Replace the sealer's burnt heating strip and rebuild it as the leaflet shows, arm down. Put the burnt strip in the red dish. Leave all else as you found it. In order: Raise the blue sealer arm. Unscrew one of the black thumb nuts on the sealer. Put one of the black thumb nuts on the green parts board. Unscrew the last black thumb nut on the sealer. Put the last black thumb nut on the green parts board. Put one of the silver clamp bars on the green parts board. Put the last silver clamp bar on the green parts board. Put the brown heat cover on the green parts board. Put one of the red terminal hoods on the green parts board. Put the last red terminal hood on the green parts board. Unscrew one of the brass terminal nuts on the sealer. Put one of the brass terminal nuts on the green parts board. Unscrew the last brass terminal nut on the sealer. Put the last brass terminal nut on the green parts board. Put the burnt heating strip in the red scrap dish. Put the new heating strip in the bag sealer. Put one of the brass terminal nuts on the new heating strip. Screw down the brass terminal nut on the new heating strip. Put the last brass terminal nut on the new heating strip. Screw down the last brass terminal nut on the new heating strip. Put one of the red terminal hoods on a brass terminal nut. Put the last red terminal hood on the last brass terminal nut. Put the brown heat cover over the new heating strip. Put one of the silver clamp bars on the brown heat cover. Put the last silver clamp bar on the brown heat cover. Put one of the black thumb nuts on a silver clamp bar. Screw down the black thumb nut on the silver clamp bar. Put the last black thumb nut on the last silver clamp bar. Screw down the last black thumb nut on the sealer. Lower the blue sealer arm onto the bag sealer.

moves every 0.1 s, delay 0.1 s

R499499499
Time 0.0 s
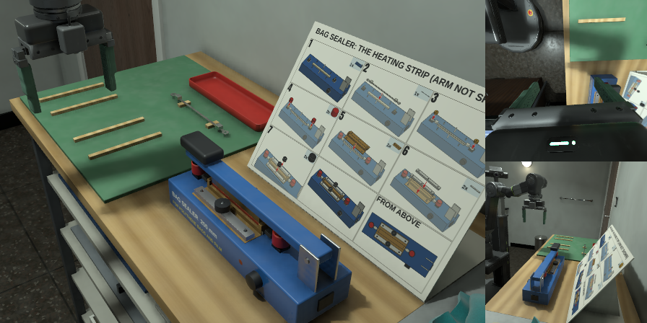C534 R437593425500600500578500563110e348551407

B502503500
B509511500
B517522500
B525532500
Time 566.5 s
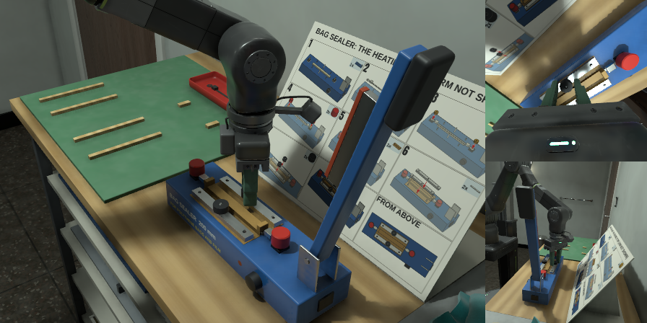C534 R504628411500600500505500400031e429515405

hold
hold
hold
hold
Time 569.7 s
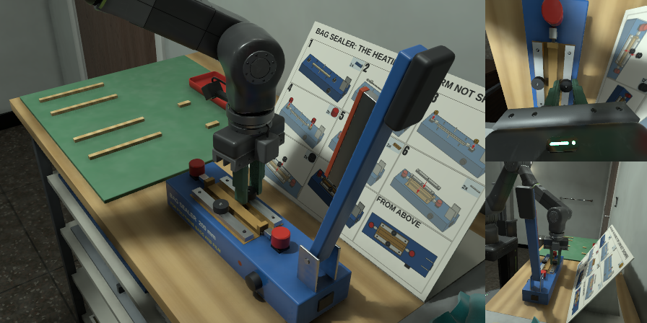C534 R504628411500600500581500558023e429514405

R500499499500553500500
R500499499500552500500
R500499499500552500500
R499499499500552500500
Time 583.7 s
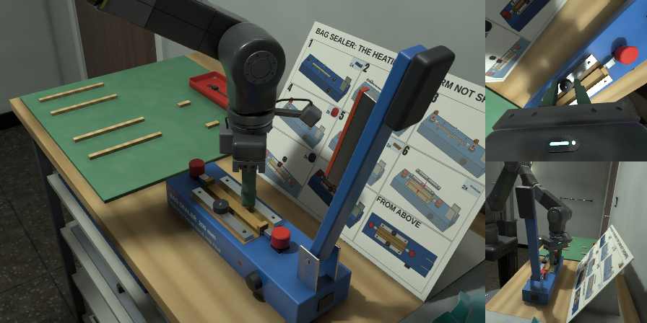C534 R504629411500600500502500400031e429515405

hold
hold
R499499499501500500469
hold
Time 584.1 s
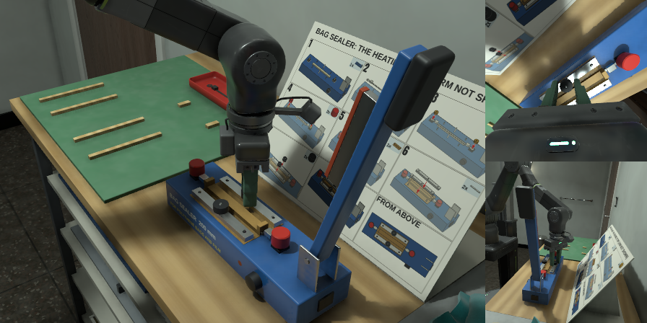C534 R504629411500600500506500400031e429515405

hold
hold
hold
hold
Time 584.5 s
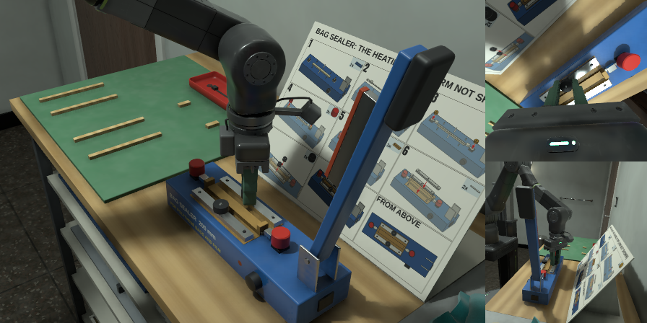C534 R504629411500600501506501400023e429515404

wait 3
R499500500499502500500
R499500500499510500500
R499500499500520500500
R499500499500534500500
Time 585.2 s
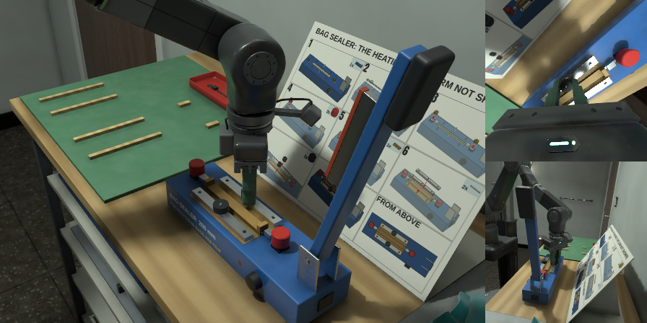C534 R504629411500600501490500400023e429515405

R499500499499546500500
R500500499499551500500
R500500499500552500500
R500500499499552500500
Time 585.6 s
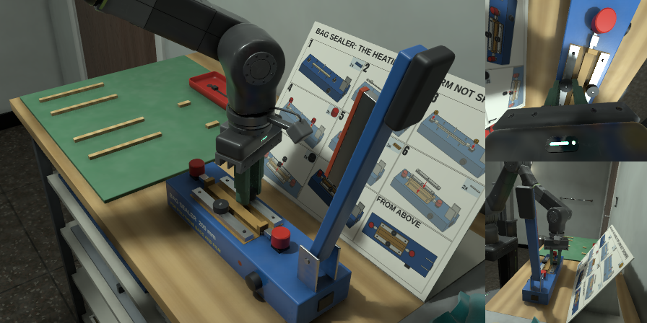C534 R504629411500600501427500431023e429515405

R500499500499552500500
R500500500500552500500
R500500499500552500500
R500499499500552500500
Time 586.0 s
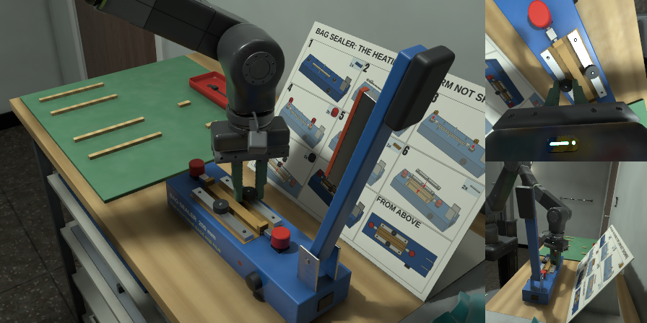C534 R504629411500600500400500501023e429515405

R500499500500552500500
R500499500500552500500
R500499500500552500500
R500499500500552500500
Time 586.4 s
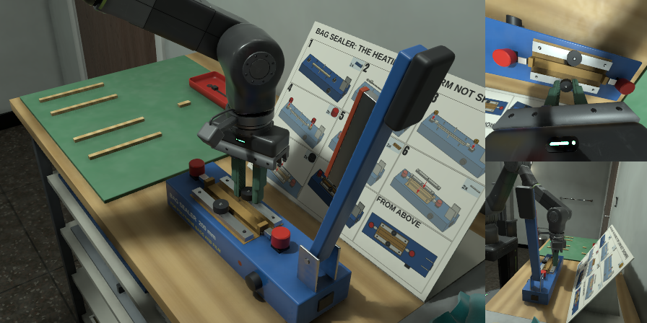C534 R504629411500600500429500571023e429515405

R500499500500552500500
R500499500500552500500
R500499500500552500500
R500499500500552500500
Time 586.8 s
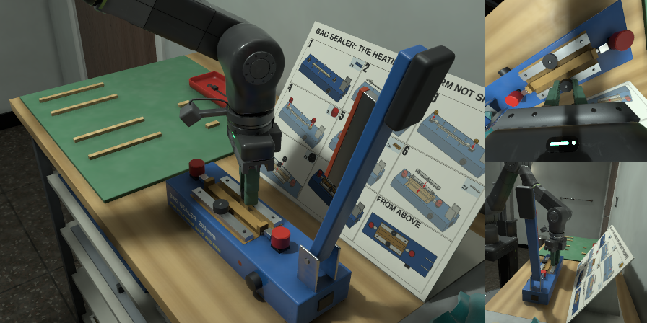C534 R504629411500600500499500600023e429515405

R500499499500552500500
R500499499500552500500
R500499499500552500500
R500499500500552500500
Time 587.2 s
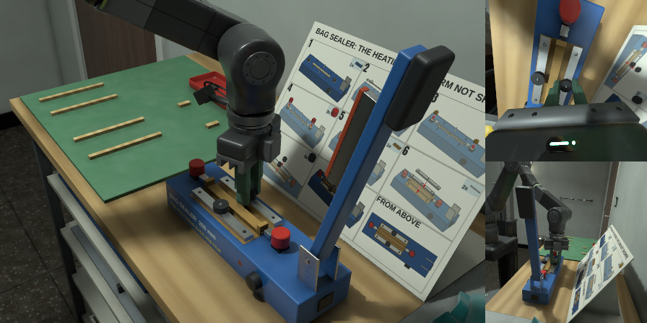C534 R504629411500600500569500573023e429515405

R500499500500552500500
R500499500500552500500
R500499500500553500500
R500499500500553500500
